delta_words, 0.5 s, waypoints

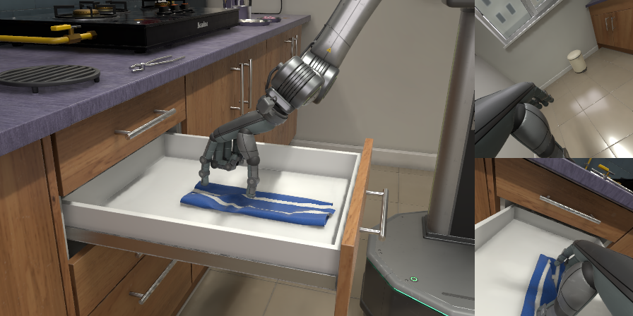R -18 387 874, -11 98 -17, -86 -1 51, 62, tips 18 1 148, 18 110 150, 7 52 88, -11 48 79, -25 47 71. L 704 85 401, 0 100 0, 31 0 95, 114, tips 18 13 147, 25 -124 148, 5 -125 149, -15 -125 145, -33 -123 122. Camera 998, 0 35 94, 100 -1 0

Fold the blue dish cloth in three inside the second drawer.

R right 18 down 17 near 9 tipaway 6 cw 6 tipleft 3 open 1t500499500i500501500m500500500r500500500l500500500 L right 0 tipaway 0
